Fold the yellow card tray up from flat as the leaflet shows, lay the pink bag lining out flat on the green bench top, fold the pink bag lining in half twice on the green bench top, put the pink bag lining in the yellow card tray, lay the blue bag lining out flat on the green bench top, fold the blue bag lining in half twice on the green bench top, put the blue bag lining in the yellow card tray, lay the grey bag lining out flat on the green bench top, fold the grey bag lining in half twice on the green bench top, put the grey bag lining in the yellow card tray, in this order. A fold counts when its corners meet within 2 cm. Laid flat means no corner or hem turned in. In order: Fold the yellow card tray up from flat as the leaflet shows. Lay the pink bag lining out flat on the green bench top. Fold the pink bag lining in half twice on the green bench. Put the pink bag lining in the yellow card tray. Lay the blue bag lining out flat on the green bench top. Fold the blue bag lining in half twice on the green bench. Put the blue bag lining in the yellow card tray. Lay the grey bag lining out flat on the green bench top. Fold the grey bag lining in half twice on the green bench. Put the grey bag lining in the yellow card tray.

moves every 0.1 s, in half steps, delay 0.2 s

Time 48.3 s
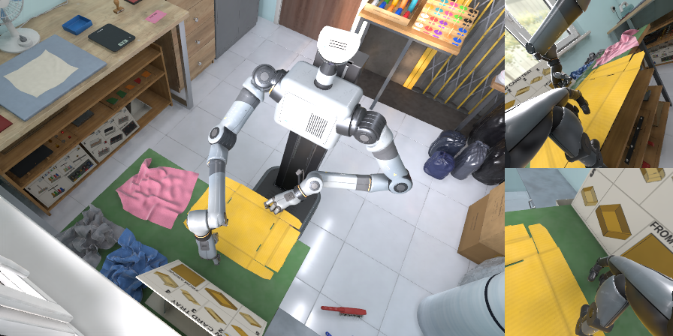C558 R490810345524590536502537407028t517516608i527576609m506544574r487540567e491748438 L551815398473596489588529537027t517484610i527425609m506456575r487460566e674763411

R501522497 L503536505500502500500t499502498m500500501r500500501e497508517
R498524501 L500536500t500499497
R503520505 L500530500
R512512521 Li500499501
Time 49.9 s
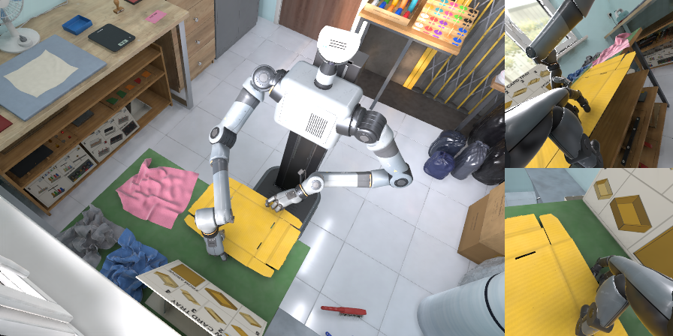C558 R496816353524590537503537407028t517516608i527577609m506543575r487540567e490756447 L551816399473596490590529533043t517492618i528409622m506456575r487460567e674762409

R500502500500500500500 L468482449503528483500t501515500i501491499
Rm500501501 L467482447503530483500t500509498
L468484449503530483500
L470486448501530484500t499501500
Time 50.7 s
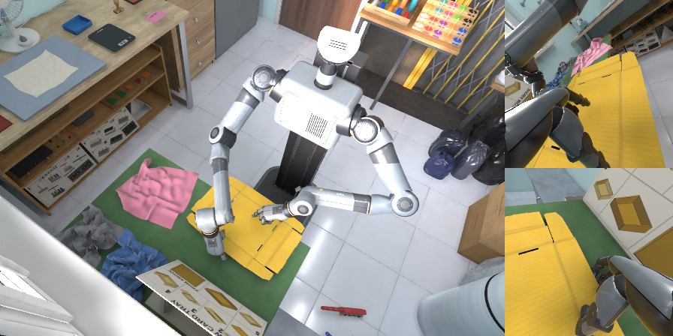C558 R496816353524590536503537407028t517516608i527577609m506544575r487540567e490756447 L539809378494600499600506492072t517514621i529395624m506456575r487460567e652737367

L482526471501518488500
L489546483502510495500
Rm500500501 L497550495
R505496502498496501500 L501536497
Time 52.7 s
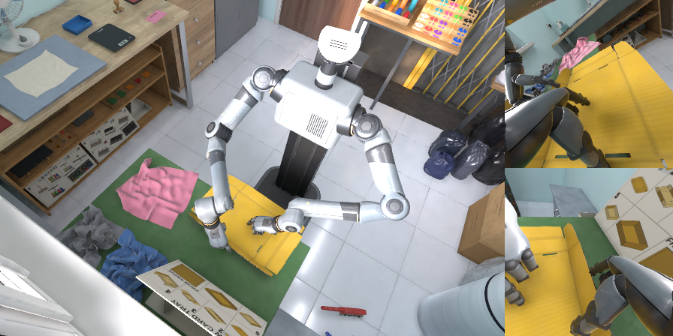C558 R497806357518594528522524406057t517498623i528597626m506544575r487540567e484758456 L534815371500600500597500477072t517513622i529393623m506456575r487460567e639732361

R510500531475474508500
R515508535476476510500i499493500 Li500501500
R518516538477478511500
R523526542482482509500i499492500
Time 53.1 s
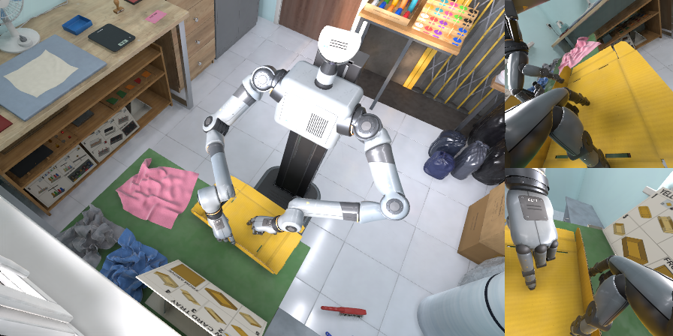C558 R499805363508599512537509408057t517497623i528596626m506544575r487540567e481761468 L534815371500600500597500477072t517513622i529394623m506456575r487460567e639732361

R525534541487486506500
R522538536i499491500
R522538532
R521536525506492499500i499488501 Li500501500
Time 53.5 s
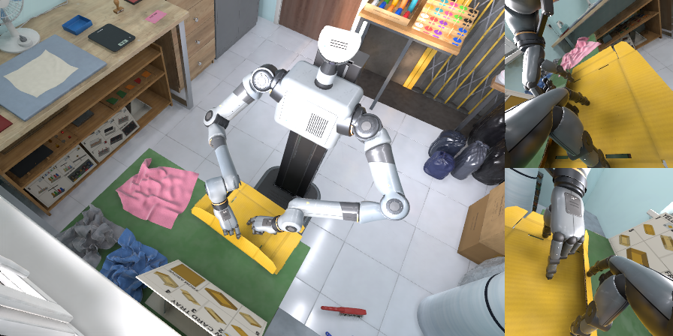C558 R502808369502600500543499410058t517497623i528600624m506544575r487540567e482765479 L534815371500600500597500477072t517514622i529394623m506456575r487460567e639732361

Ri498485502
Ri498483503 L505524496t500494502i500503501
R513522505i498482503 Lt499493502i500505502
R502502490i498480503 Lt498493502i499508502
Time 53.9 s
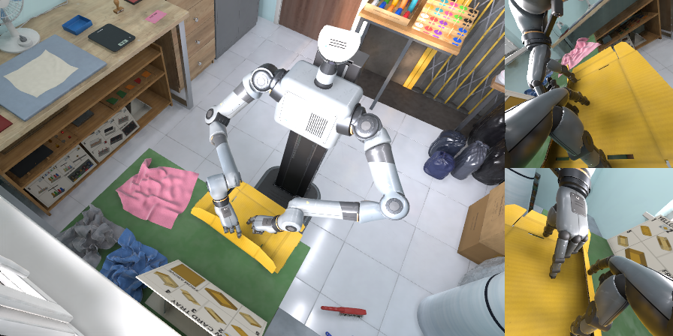C558 R503809371503600497541496409059t517497623i529602623m506544575r487540567e482766482 L534815372500600501597500476074t519515621i529393622m506456575r487460567e639732361

R490482476514494502500i498481503 Lt498492502i499510503
R480464463512502501500i498482502 Li499512503
R466454467505510502500i499489501 L504524494t498492502i499514504
R454448498500520504500i500496500 Li499516504
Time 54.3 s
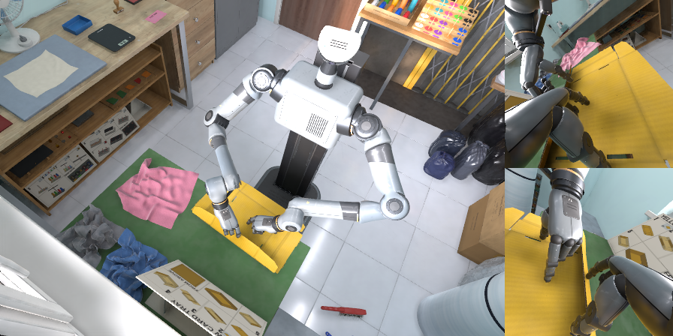C558 R501805366504600502541501409051t517497623i527585626m506544575r487540567e481764474 L534815371500600500597500477073t518514621i529393623m506456575r487460567e639732361

R457454530494526505500i500502500 Li499517504
R480472554491530504500i501509499 L506524495t498491503
R509490565488532503500i501512499
R533502568487532502500i501511499
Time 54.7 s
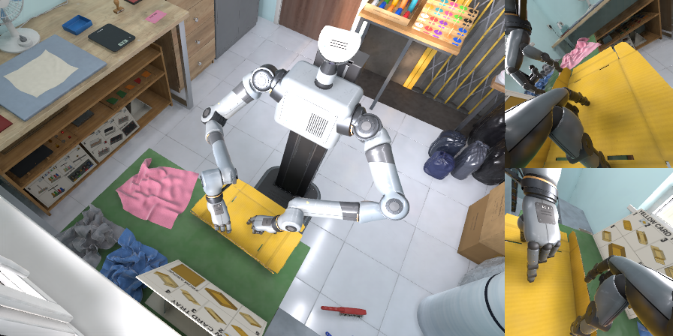C558 R494795371501600498524498403051t517497623i527584626m506544575r487540567e479763482 L534815372499600501597501477071t517514621i529395623m506456575r487460567e639732361

R548508568487532500500
R552510566485532501500 Lt499492502
R552512566485532501500
R553512568487532500500
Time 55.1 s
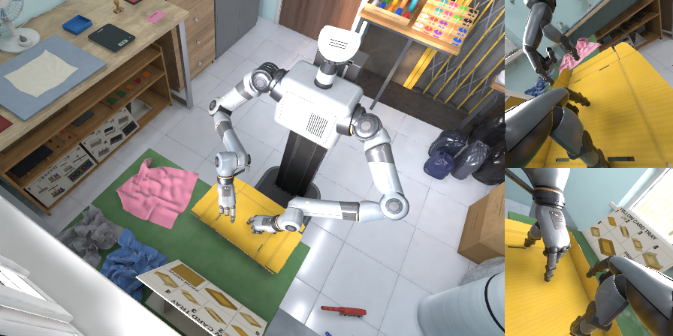C558 R504795388498599486497486401056t517497623i528595625m506544575r487540567e489771502 L534815372500600501597501477070t516513622i529396624m506456575r487460567e639732361

R553510568487532500500 Lt500492502
R555510567485532501500
R545510556487528502500
R526506530
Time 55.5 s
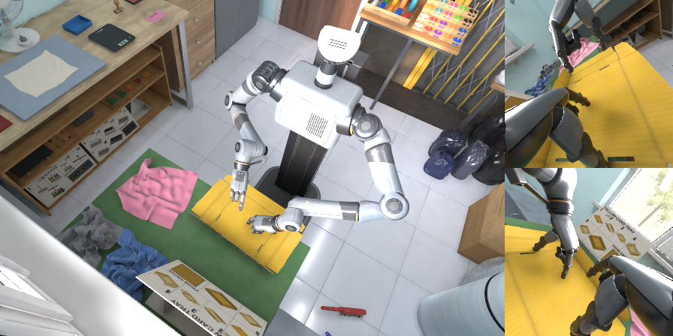C558 R514797401494597477477477406056t517497623i528595625m506544575r487540567e508775521 L534815372499600501597501477070t516513622i529396624m506456575r487460567e639732361

hold
R497504495502500499500 Lt501493502
hold
hold
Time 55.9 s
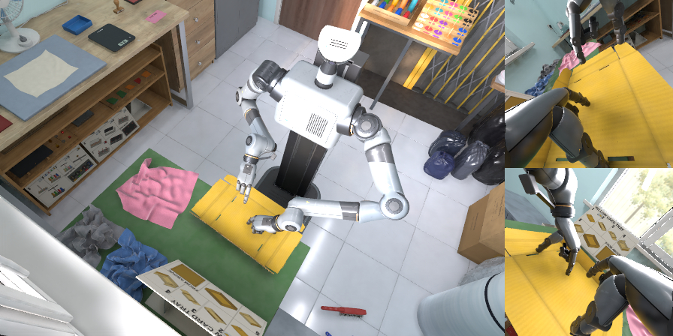C558 R517797405492597475471474408056t517497623i528595625m506544575r487540567e515775526 L534815372499600501597501477070t516512622i529396624m506456575r487460567e639732361

Lt501493501
Lt501495501
hold
hold
Lt501496500
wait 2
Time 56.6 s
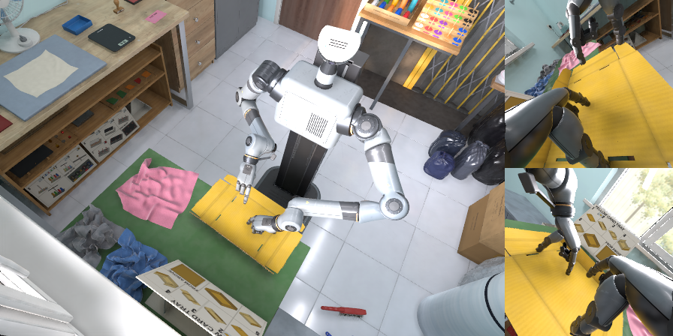C558 R517797405492597475471474408056t517497623i528595625m506544575r487540567e515775526 L534815372500600500597501477069t517512622i529396624m506456575r487460567e639732361

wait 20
Lt501496501
hold
hold
hold
hold
hold
hold
hold
R537520511488512503500t500503500 L508508494
R575534526479522508500t500507499i499494499 L508490494
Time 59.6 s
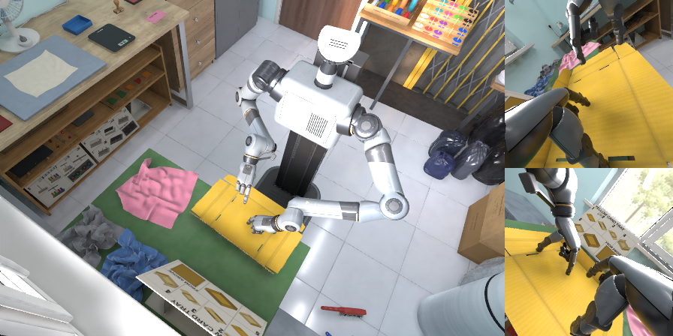C558 R517797405492597475471474408056t517497623i528595625m506544575r487540567e515775526 L534815372500600500597500476069t517512621i529396624m506456575r487460567e639732361

R596538533475524512500t500511493i499489492e632472560 L508474494
R599538530475522512500t500514486i499488490e603468543 L503468492498500496500t499503500
R590556512483512506500t500512485i499488485 L485484469499506498500t499504500i501491499
R571574490494504501500t501508498i500494500m500500499r500500499 L474512451499512498500t499504500i501486498
